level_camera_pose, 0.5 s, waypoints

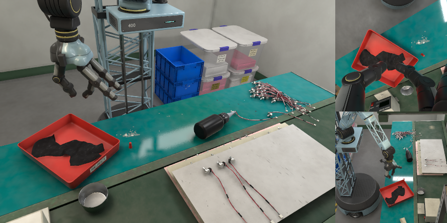R -268 424 643, 0 100 -1, 100 0 -7, 19, tips 0 -22 176, 30 124 158, 0 20 178, -30 123 158. Camera 633, 4 61 80, 100 -6 0
R433606411500600499600500493019t500500500i500500500m500500500r500500500

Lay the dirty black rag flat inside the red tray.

R435604412500600500600500496056t500480500i500501499m500520500r500501499
